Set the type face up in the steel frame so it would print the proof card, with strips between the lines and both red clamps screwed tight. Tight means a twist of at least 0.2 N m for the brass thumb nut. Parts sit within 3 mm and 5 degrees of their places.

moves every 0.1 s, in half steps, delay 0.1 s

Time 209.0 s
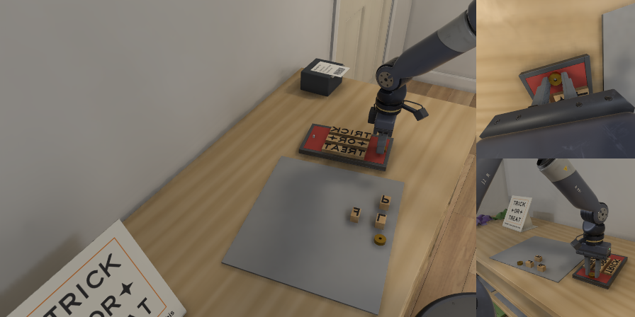C539 R586678476500600500460500409025e621553436

R501500497500500500494
R502500499500520500500
R502500499500556500500
R502500499500580500500
R501500497500588500500
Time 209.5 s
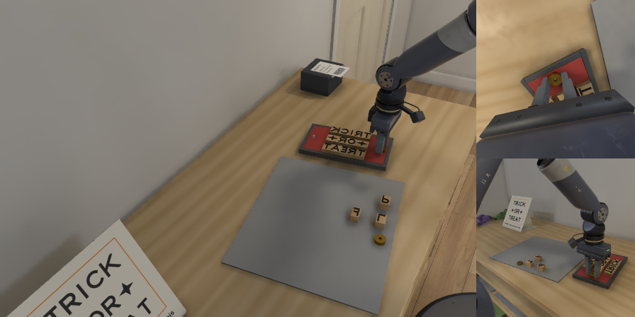C539 R586678476500600500437500423025e621553437

R501498497500568500500
R501498497501530502500
hold
R499498498498504501500
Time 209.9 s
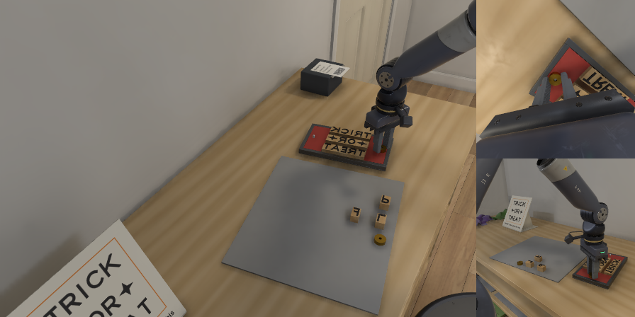C539 R586678476500600501412500452024e621553436

hold
hold
R499498498501520502500
R499498498501536502500
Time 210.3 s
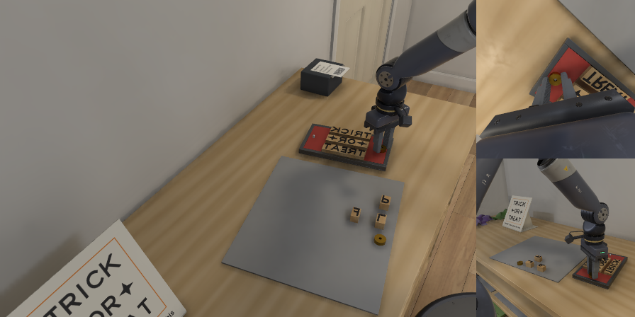C539 R586678477500600500409500458025e621553437

R501498497500528500500
R499498498500510500515
R499498498500502500508
hold
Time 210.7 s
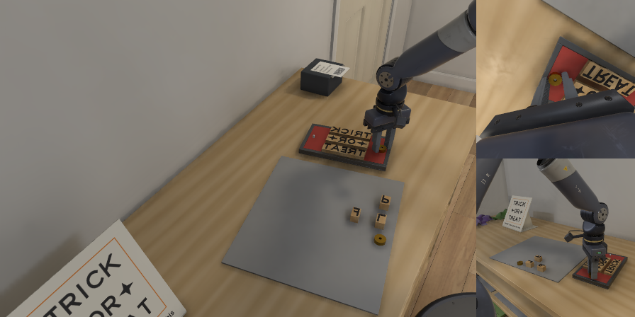C539 R586678476500600500405500469032e621553436

hold
R502496499
R501480497
R499464492
R491460465500492500500
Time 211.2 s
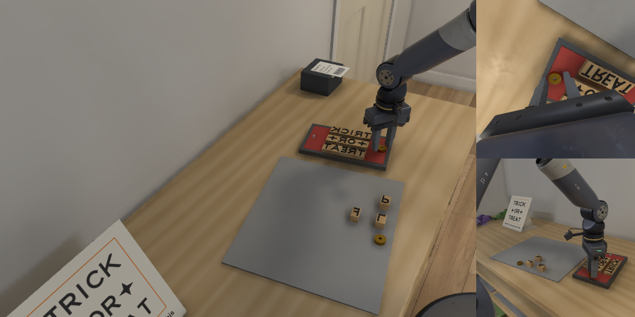C539 R586675476500600500405500469033e621552436

R484470433500482500500
R478482412500478500500
R477494404500476500500
R476498400498474501500
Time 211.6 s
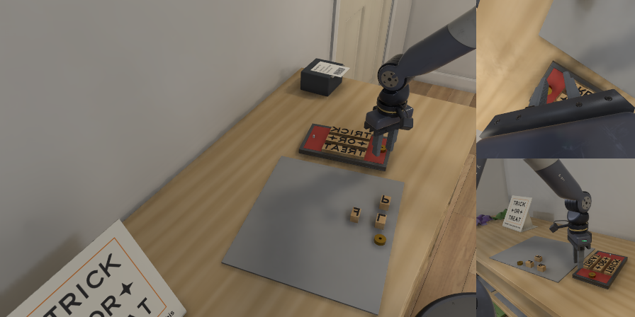C539 R581670458501600501411501455033e621545424

R474498396498474501505
R475498398500476500500
R474500396500476500497
R476500400498476501500
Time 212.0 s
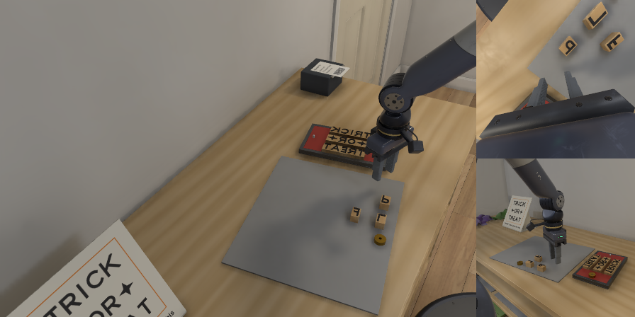C539 R575670435501600501421501438036e618542412

R474498401498474501500
R472498397498474501500
R476498400498476501500
R478500406498476501500
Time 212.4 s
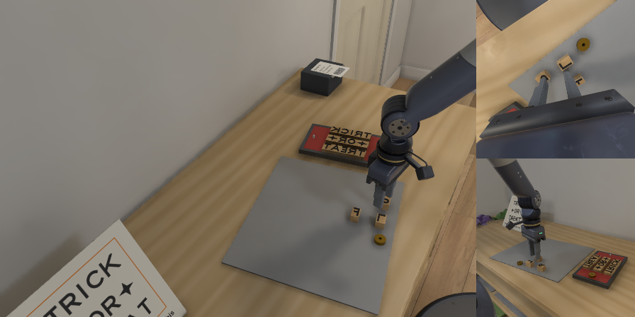C539 R570670416501600501433501426034e616541403

R479504416498478501500
R484510440498484501504
R491512465498492501500
R496510484
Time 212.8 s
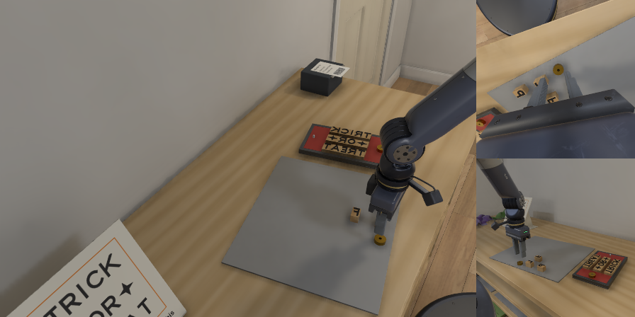C539 R565671400500600500444500417038e613542395

R501506497500498500497
hold
hold
hold
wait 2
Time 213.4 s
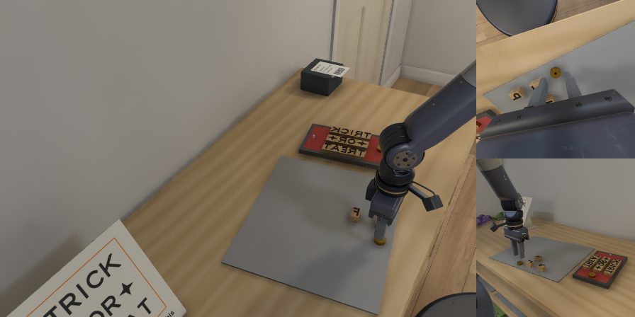C539 R565672398501600500445501416035e611543394

R500510500
R500520500
R501524502
R501526502
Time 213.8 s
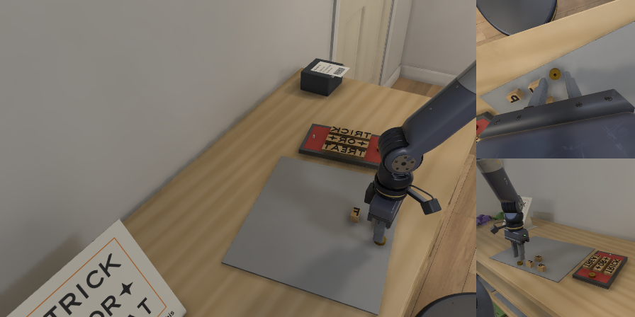C539 R565675398501600500445501416035e609544394

R501524502
R503520501
R503512501
hold
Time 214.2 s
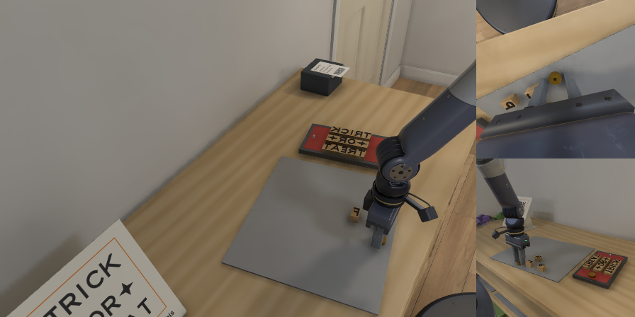C539 R565681399501600500445500416035e605548394

R503500501
R503500501501502502480
hold
hold
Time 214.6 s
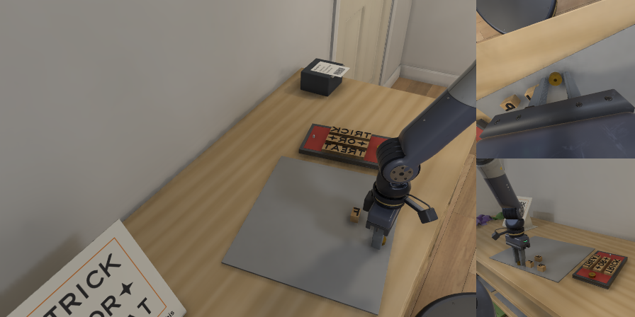C539 R565681399500600501445500417029e605548394

hold
hold
hold
R502480499
R501460504498496501500
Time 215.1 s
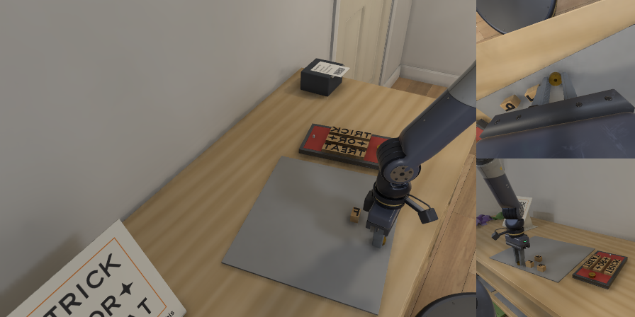C539 R565679399500600501445500417025e606547394

R498450524500484500500
R490454548499470498500
R480470573499452498500
R479490593500440500500
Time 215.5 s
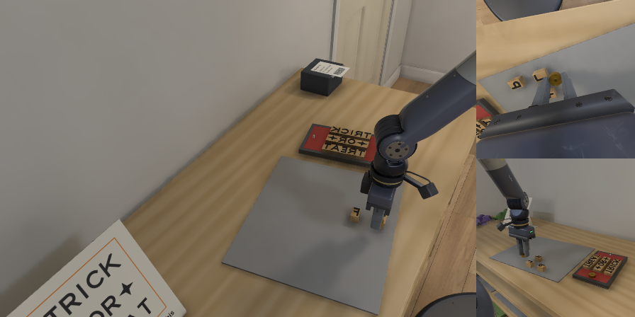C539 R563671406500600500460500409025e611543397

R478500602501434502500
R478500600501434502500
R478500600502434499500
R478500602502432499500
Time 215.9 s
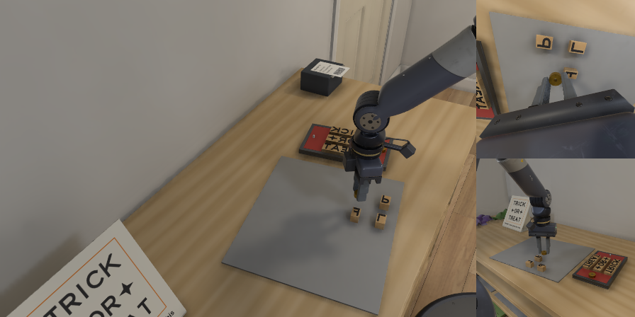C539 R557670431500600499514499401025e609548410

R478500602503432501500
R476498603501432502500
R476498603500432500500
R478498600502434499500
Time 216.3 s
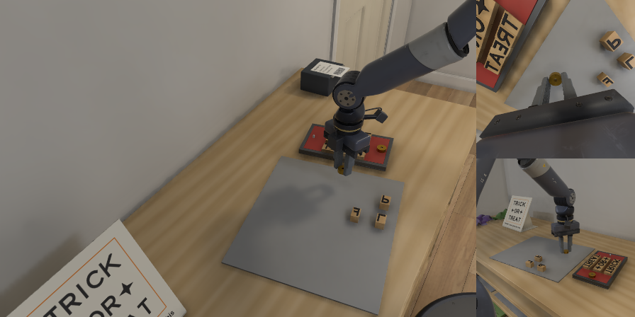C539 R552671451500600499557499418025e606553419

R479498599503434501500
R478498600501434502500
R479498598501434502500
R479498598501434502500
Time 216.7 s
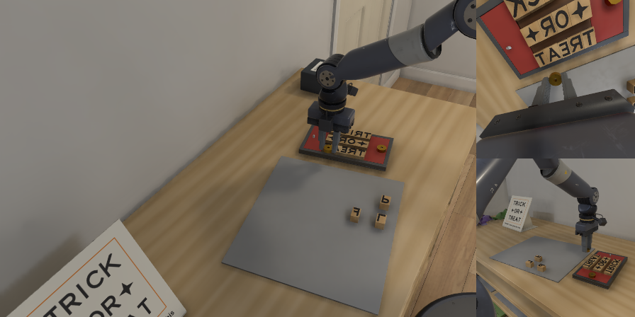C539 R546670476500600500592500462025e603566433

R479498593501438502500
R481500586502442499500
R486506561502460499500
R492510537501476502500
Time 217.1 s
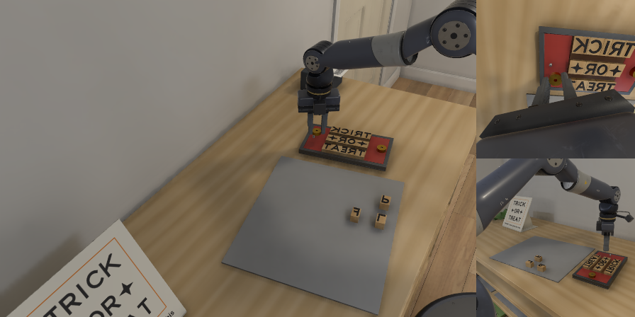C539 R542671494501600500600499502025e600579443

R496512518501488502500
R500510504
R502508499
R501504497
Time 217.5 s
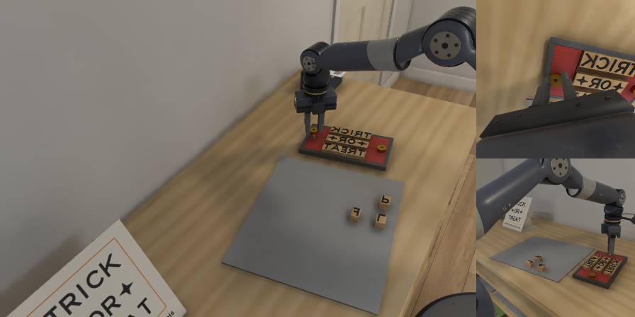C539 R541674496500600500600500507025e600583444

R502502499
R500500500
hold
hold
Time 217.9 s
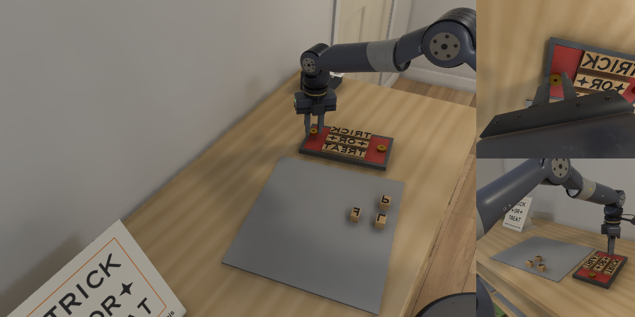C539 R541674496500600500600500507025e600583444

hold
R504502499
R504504500
R504502500
R502502499
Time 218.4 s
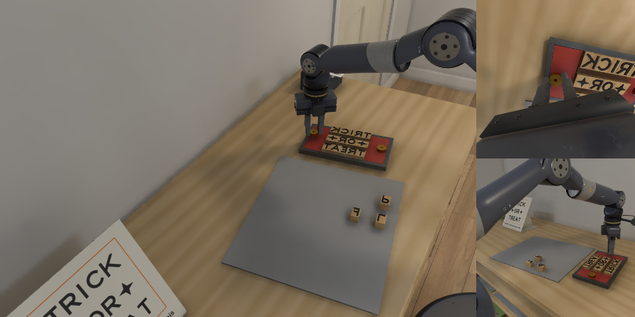C539 R541675496500600500600500507025e600583444

R502504499
R502506499
hold
R502504499
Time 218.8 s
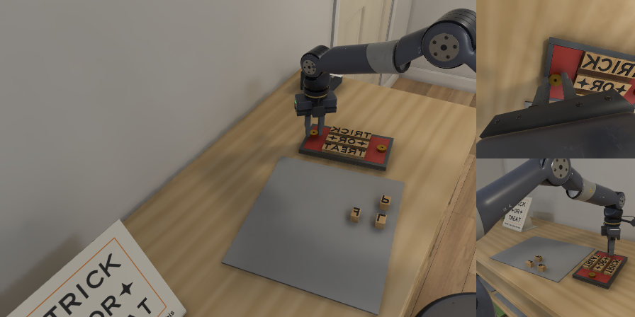C539 R541676496500600500600500507025e600584444

hold
hold
hold
R501498502500546500500
R503498501500590500500
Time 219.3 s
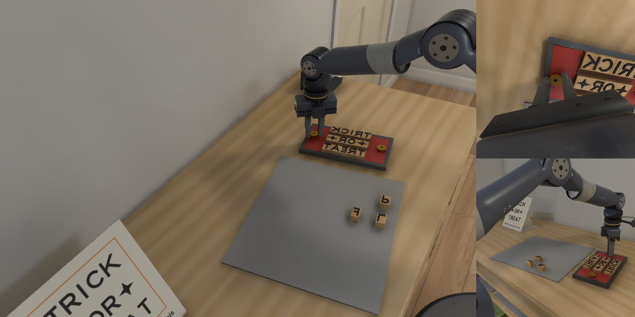C539 R541677496500600500600500507025e599584445

R503498501500606500500
R503498501500610500500
R503498501502608499500
R503498501500608500500
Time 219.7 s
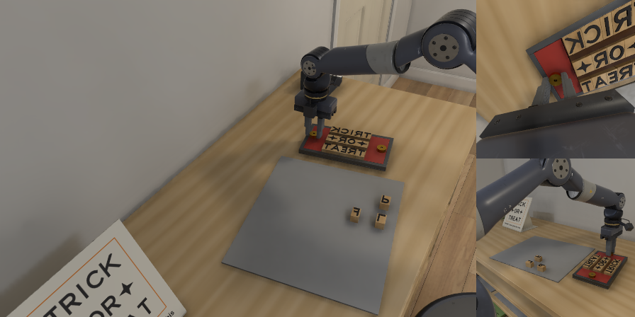C539 R541677496500600500578500437025e600584445

R502498499500606500500
R502500499500608500500
R502500499500606500500
R502500499500600500514
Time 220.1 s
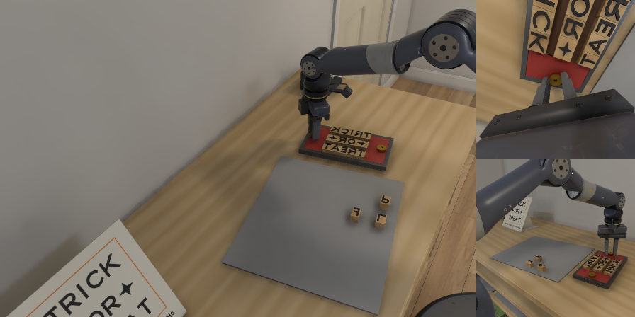C539 R541677496500600500507500400025e600584445

R502500499500562500508
R502498499500522500500
hold
R502498499
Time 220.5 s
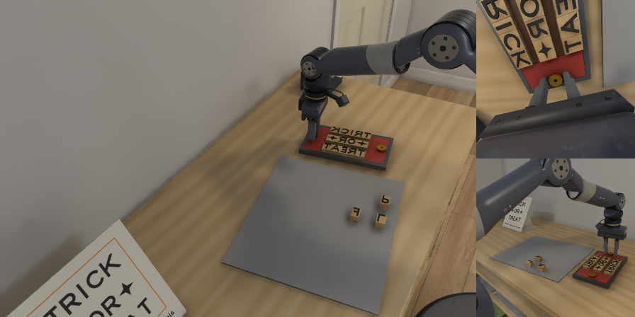C539 R541677496500600500459500409033e599584445

hold
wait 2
R499500492
R499500485
R510500486
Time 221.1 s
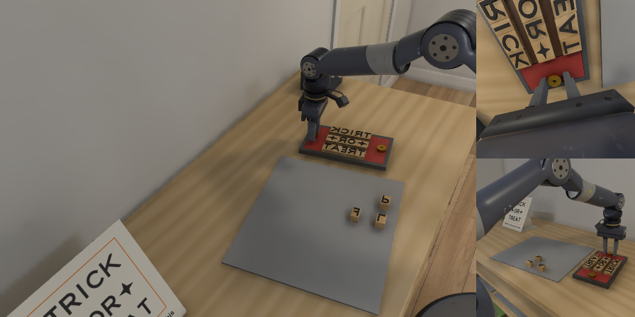C539 R541677495500600500459500409033e599584444

R522500483
R520498473
R509498467
R494498462
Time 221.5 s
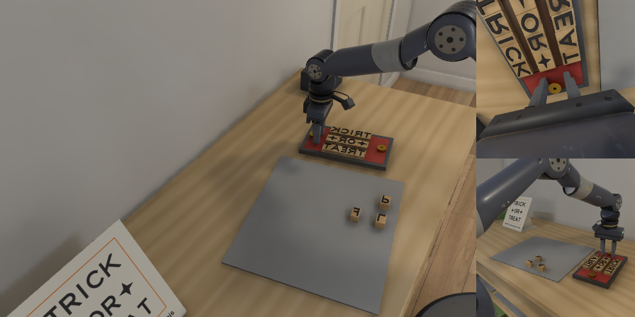C539 R545677492500600500459500409034e601579443

R481498466
R474498482
R469498497
R467498508
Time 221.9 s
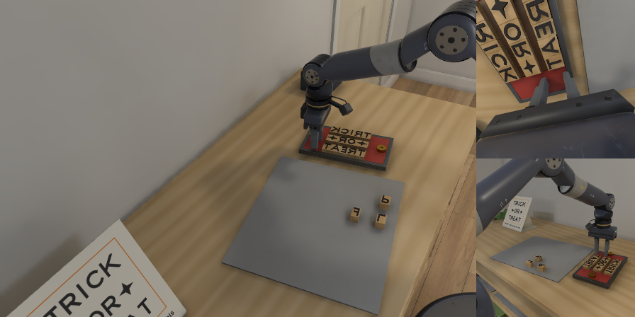C539 R540677486501600500459500409033e598579440

R470496516
R475498518
R480498520
R493498528
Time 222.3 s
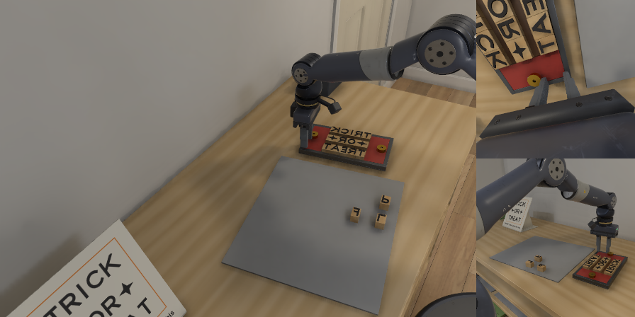C539 R534677489500600500459500409033e596585441

R509498531
R521498526
R526500518
R533500503
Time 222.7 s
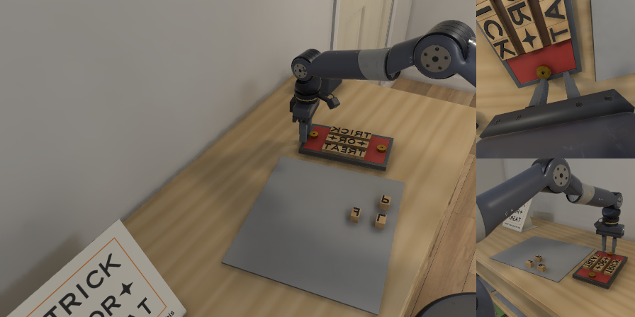C539 R536677496499600500460500409033e597588444

R538500488
R537500480
R533498479
R521498475
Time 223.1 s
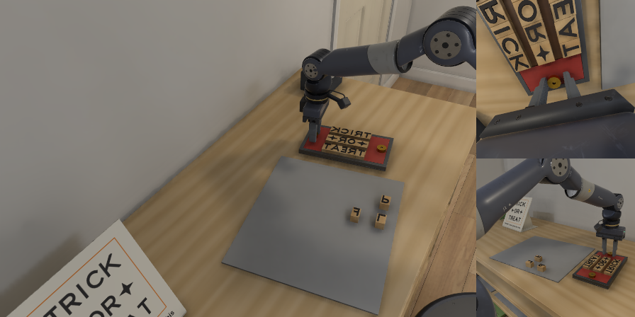C539 R543677494500600501459500409033e600582444

R509498467
R494498462
R482498464
R476498481
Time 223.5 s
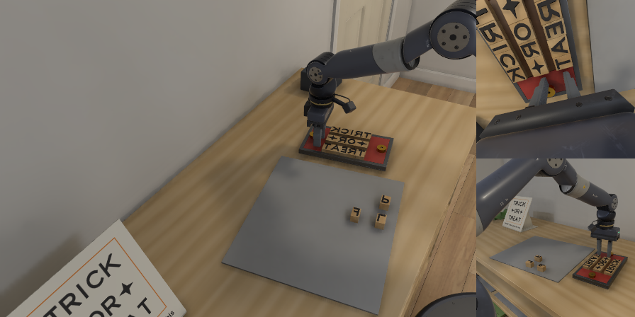C539 R544677488500600500459500409033e601577441

R471498496
R467498508
R470498516
R475500518
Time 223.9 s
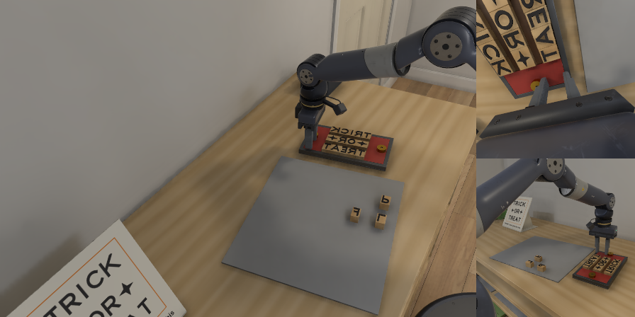C539 R537677487500600500459500409032e597581440

R481500522
R495500526
R509498531
R521498528
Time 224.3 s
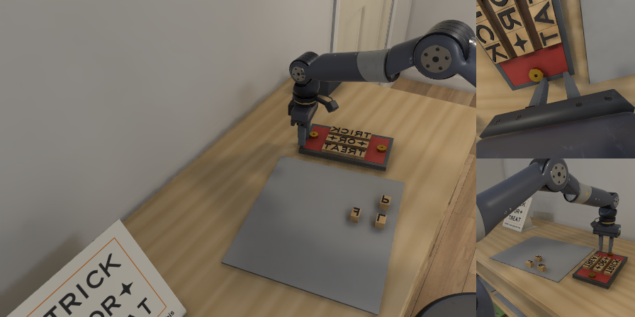C539 R534678492500600500459500409033e595588442

R527498520
R536498504
R541498489
R537498480
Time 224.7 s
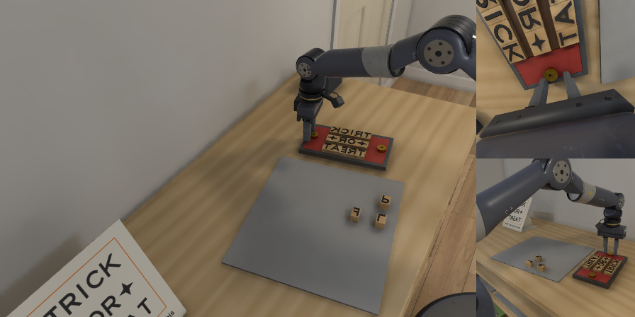C539 R539678496499600500459500409033e598587444

R531498480
R519500476
R507500467
R494500462
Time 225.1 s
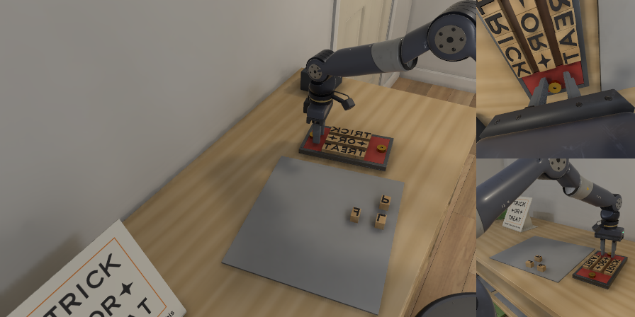C539 R545678492500600501459501409034e601579443

R482500464
R475498479
R469498497
R467498508
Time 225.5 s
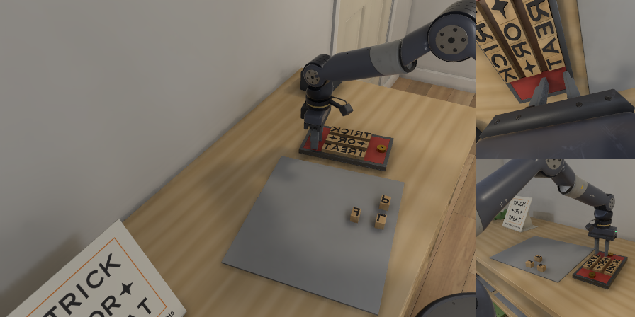C539 R541678486501600500459500409032e599578440

R470498516
R474498516
R477498524
R492498529
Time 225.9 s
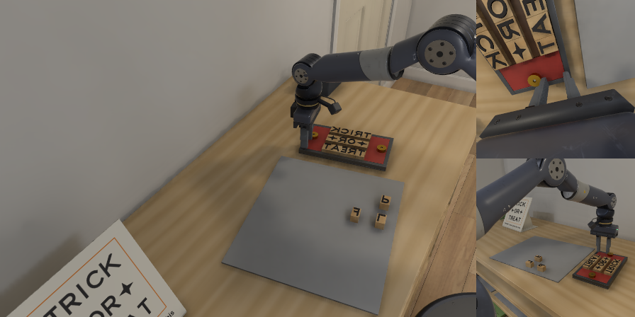C539 R534678490500600500459500409033e595587442

R507500531
R519498527
R525498521
R533498507
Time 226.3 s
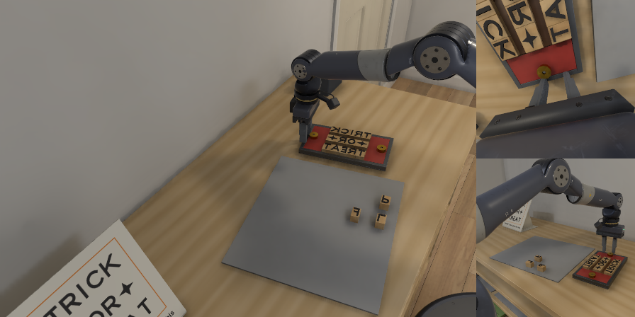C539 R535678495500600500459500409033e596590444

R536498493
R524498491
R511498500
R504500505
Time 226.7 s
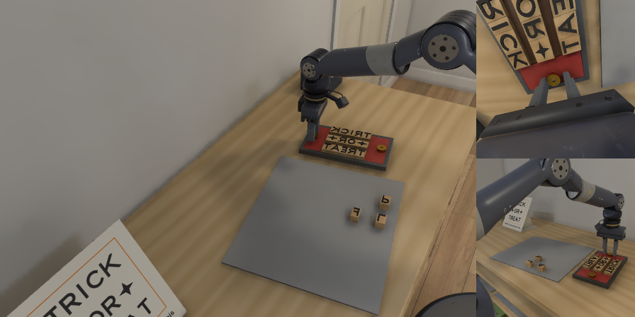C539 R541678496500600500459500409033e599584444

hold
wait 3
R502498499500500500488
hold
hold
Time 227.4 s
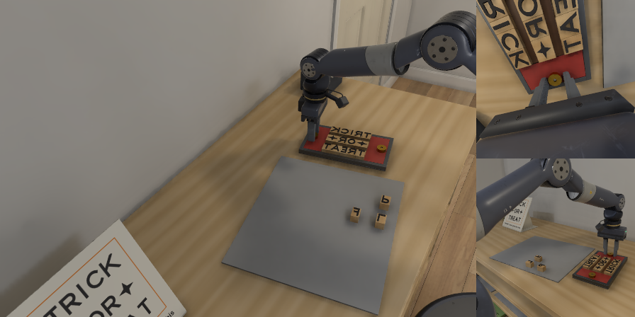C539 R541678496500600500459500409028e599585445

hold
R501498497500506500500
R503498497500536500495
R503498497500570500500
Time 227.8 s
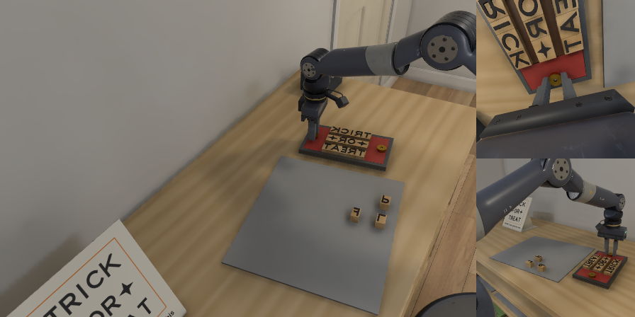C539 R541678496500600500454500411024e599585445

R503498497500584500500
R503498497500582500500
R501498497500552500500
hold
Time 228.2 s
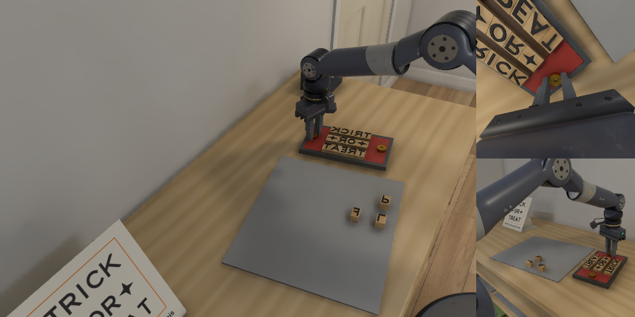C539 R541678496500600500416500446024e599585445

hold
R501498497500502500500
hold
hold
R501498497498524501500
